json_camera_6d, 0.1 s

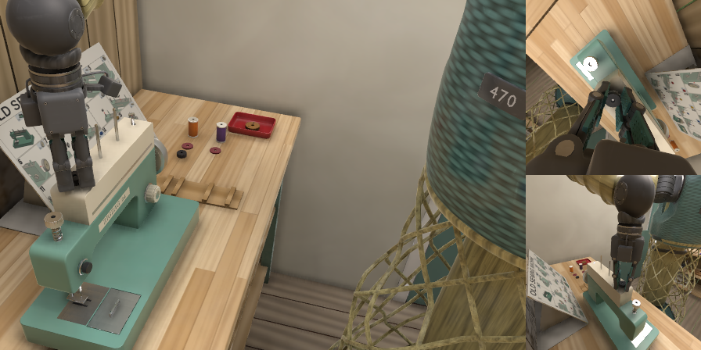R -286 -4 698, -9 81 58, -41 -56 72, 22. Base. Camera 694, 9 -81 -58
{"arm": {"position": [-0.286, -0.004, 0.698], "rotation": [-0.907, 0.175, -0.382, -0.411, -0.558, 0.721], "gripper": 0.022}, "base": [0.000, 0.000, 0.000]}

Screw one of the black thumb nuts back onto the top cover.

{"arm": {"position": [-0.286, -0.004, 0.698], "rotation": [-0.996, -0.072, -0.049, 0.002, -0.581, 0.814], "gripper": 0.012}, "base": [0.000, 0.000, 0.000]}
